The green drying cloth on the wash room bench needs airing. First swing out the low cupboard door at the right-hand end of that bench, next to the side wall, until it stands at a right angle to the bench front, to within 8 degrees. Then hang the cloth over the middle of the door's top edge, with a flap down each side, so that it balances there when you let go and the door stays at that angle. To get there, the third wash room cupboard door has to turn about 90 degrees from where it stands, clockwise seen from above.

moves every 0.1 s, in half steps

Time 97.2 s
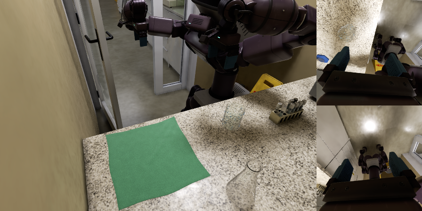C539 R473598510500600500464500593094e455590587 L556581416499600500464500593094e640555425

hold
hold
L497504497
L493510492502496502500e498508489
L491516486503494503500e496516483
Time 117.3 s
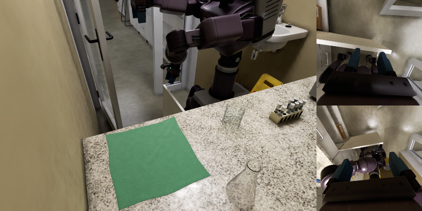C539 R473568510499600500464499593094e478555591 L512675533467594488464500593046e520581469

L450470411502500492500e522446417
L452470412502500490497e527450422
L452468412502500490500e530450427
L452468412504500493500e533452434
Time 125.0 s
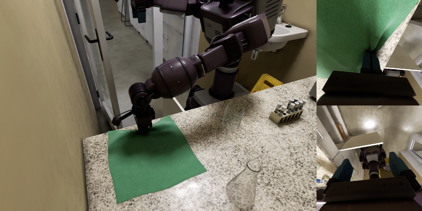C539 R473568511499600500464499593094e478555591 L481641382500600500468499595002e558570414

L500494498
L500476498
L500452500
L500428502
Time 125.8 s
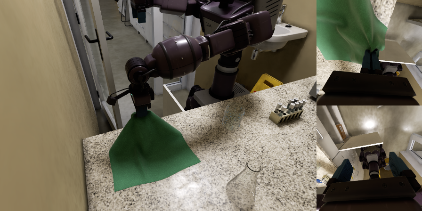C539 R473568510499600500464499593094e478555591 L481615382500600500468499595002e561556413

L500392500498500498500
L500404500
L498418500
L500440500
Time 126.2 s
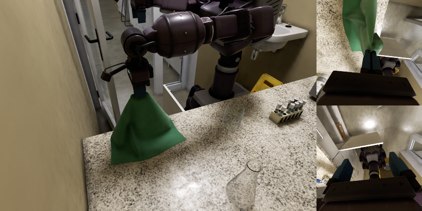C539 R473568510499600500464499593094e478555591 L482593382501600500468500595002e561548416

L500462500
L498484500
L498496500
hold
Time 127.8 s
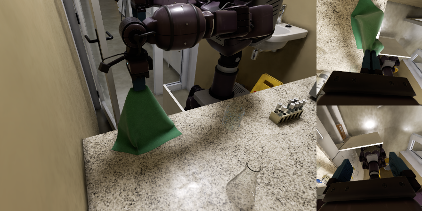C539 R473568510499600500464499593094e478555591 L482588382501600500468500595002e560547417

hold
hold
hold
hold
L500504508500504500500
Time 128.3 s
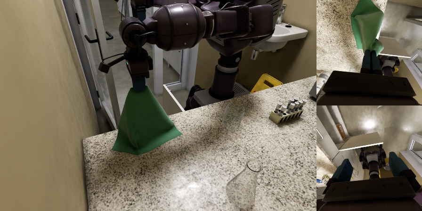C539 R473568510499600500464499593094e478555591 L482588382501600500468500595002e560547417

L500510520498508498500e506490499
L498510538498514498500
L496510556500522500500
L496510573502530500500
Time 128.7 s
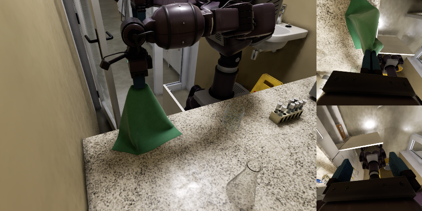C539 R473568510499600500464499593094e478555591 L481591390501600499478501598002e563544416

L496512585502534500500
L493512595500536500500e508486500
L493514595500536500500e501486504
L493512595502538500500e497490505
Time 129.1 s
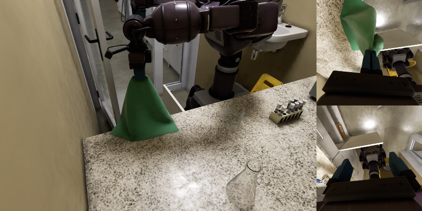C539 R473568510499600500464499593094e478555591 L480593410501600498504501600002e565542415

L496514593502538498500e490494508
L499522590500536498500e492498507
L501530586500536500500e491504504
L511544580502536500500e494508501
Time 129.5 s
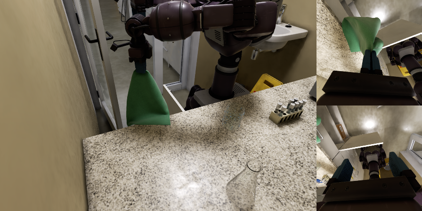C539 R473568510499600500464499593094e478555591 L479598429501600498532501595002e563541417

L519558574502534500500e494512499
L527574565502532500500e495520495
L531582562502532500500e495524493
L534584559500532500500e493528494
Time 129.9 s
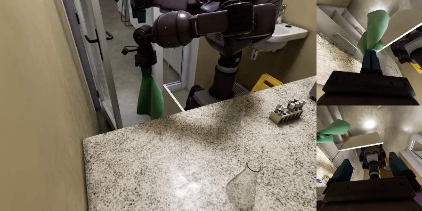C539 R473568510499600500464499593094e477556591 L484613444500600499554501584002e562545416

L534584559500532500500e486532499
L534586561502532498500e483530502
L534588561502532498500e478532505
L532588558500532500500e476536507
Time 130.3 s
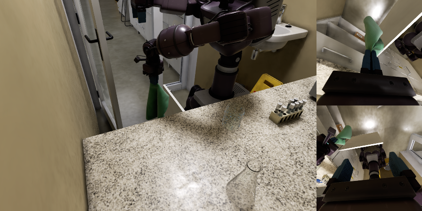C539 R473568510499600500464499593094e478555591 L491632457500600499573500569002e559552416

L532586558500532500500e474538509
L534584559500532500500e470540514
L534586559500532500500e467542517
L537584555500530500500e467544519
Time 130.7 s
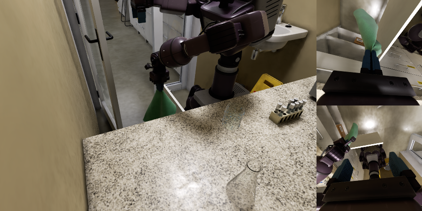C539 R473568510499600500464499593094e478555591 L499650470500600499587501549002e552560419

L540582550500524502500e469544518
L544576542498518502500
L548574535494512501500
L553566528491506502500
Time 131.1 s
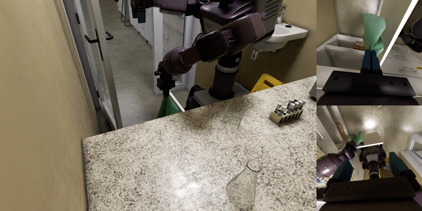C539 R473568510499600500464499593094e477556591 L508668480499600496593502537002e546570423

L558560525491502504500
L562548524489500504500
L566536525487500503500
L568524527485500505500e483528523
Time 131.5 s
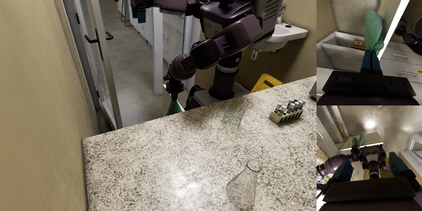C539 R473568510499600500464499593094e477556591 L521678485496599488593508535002e543579426

L572516526485498505500e480528526
L572516526485498505500e479536528
L570522526485498505500e479548532
L566530525485498505500e481556539
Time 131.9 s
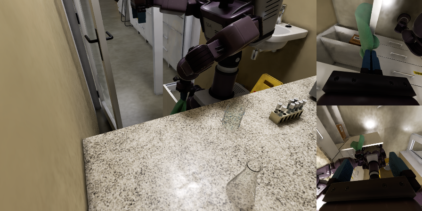C539 R473568510499600500464499593094e477556591 L537683491493597476592515536002e539587432

L562536524485498503500
L556546523485498503500
L547554519487498503500
L536558514489498504500
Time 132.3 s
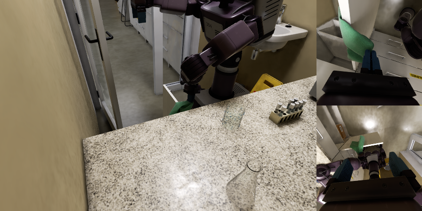C539 R473568510499600500464499593094e478555591 L549692496491594466591521535002e537602441

L523560509489500504500
L509562504491500502500
L498564500494500501500e505542524
L490562498498498502500e506534520
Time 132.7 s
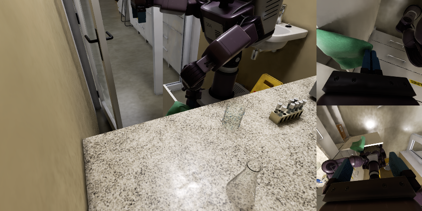C539 R473568510499600500464499593094e478555591 L551706497490591460591525534002e538614448

L489556495498498502500e507530516
L491546496
L490536498
L492524498
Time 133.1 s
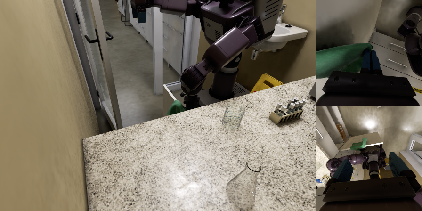C539 R473568510499600500464499593094e478555591 L549716496490590458590526535002e539619450

L494516499
hold
hold
hold
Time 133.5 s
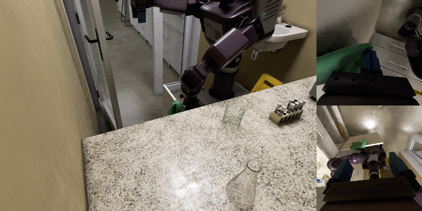C539 R473568510499600500464499593094e478555591 L548719496490590459590526535002e540621451

hold
hold
hold
hold
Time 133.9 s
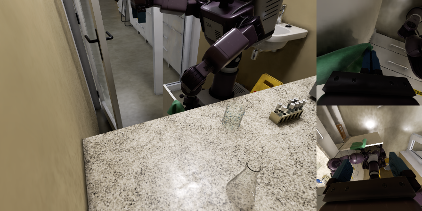C539 R473568510499600500464499593094e478555591 L548718496490590459590526535002e540620451

hold
hold
hold
hold
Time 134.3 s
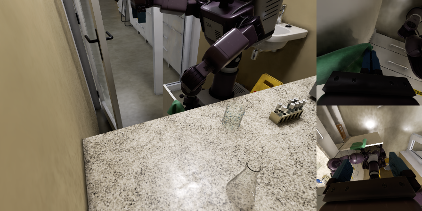C539 R473568510499600500464499593094e478555591 L548718496490590459590526535002e540620451

hold
hold
hold
hold
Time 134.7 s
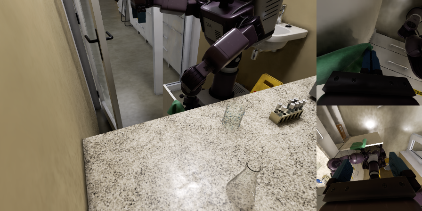C539 R473568510499600500464499593094e478555591 L548718496490590459590526535002e540620451

hold
hold
hold
hold
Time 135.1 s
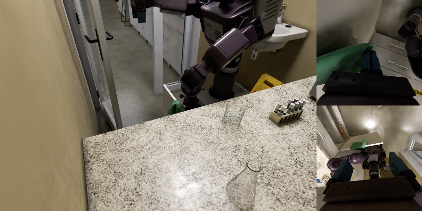C539 R473568510499600500464499593094e478555591 L548718496490590459590526535002e540620451

hold
L500500500500500500534
hold
hold
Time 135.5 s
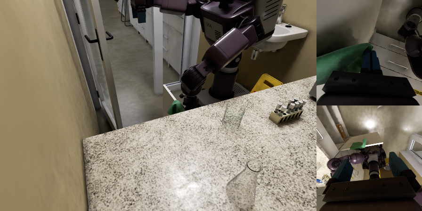C539 R473568510499600500464499593094e478555591 L548718496490590459590526535002e540620451

hold
hold
hold
L500498500
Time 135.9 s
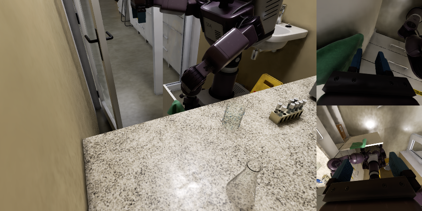C539 R473568510499600500464499593094e478555591 L548718495490590459590526535036e540620451

L503492503
L506482510500500500505
L509470516
L509456524500502500514
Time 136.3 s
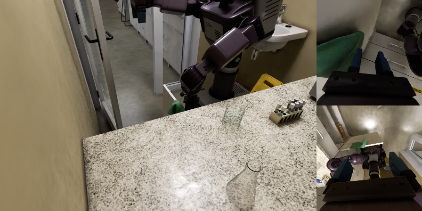C539 R473568510499600500464499593094e478555591 L550715497490590459590526535037e539619451

L507442532e481478514
L504432540500500500511e475472519
L496424548e472470525
L490418553500500500511e471468530
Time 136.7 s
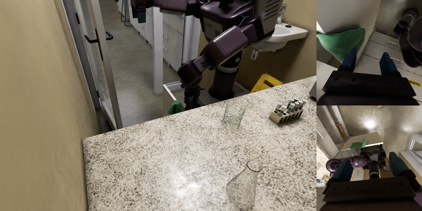C539 R473568510499600500464499593094e478555591 L550700506489591459590526534061e534614454

L488414555e470466534
L488416553498500500509e472466535
L489426549e476470534
L489440541500500500503e481474529
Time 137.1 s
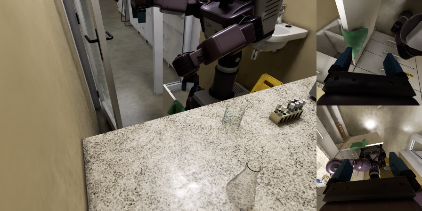C539 R473568510499600500464499593094e478555591 L548682517489590459590526534082e528606461

L494458527
L497476516
hold
L500498502
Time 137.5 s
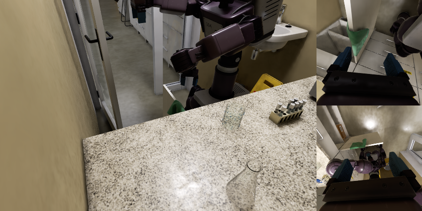C539 R473568510499600500464499593094e478555591 L547676521489591459590526534085e526604464

hold
hold
hold
hold
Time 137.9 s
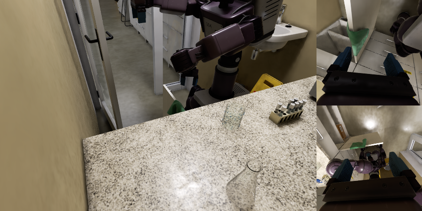C539 R473568510499600500464499593094e478555591 L547676521489591459590526534085e526604464

hold
hold
hold
